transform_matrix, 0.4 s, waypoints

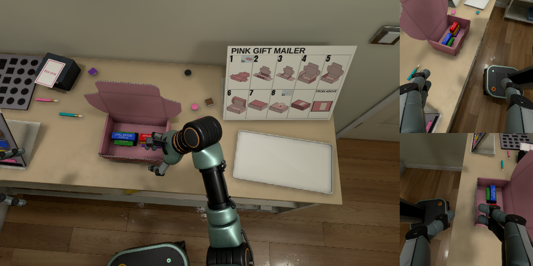R 476 -191 228, 8 61 -79, 100 -9 2, 42, tips 0 -30 146, 12 29 146, -12 29 147. L 479 189 227, 8 -61 -79, -100 -8 -3, 126, tips 0 75 145, 12 -74 147, -12 -74 147. Base. Camera 245 -294 1004, 34 -6 -94, -16 -99 0
right matrix: 0.057 0.995 0.076 0.476 0.786 -0.092 0.611 -0.191 0.615 0.024 -0.788 0.228; gripper: 0.042; thumb: 0.000 -0.030 0.146; index: 0.012 0.029 0.146; middle: -0.012 0.029 0.147
left matrix: 0.047 -0.996 0.076 0.479 -0.785 -0.084 -0.614 0.189 0.618 -0.030 -0.785 0.227; gripper: 0.126; thumb: 0.000 0.075 0.145; index: 0.012 -0.074 0.147; middle: -0.012 -0.074 0.147
base: 0.000 0.000 0.000

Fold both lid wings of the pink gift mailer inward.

right matrix: 0.061 0.996 0.070 0.484 0.786 -0.092 0.612 -0.191 0.615 0.018 -0.788 0.224; thumb: 0.000 -0.030 0.145
left matrix: 0.051 -0.996 0.070 0.487 -0.784 -0.084 -0.615 0.189 0.618 -0.023 -0.786 0.223
base: 0.086 0.004 -0.131
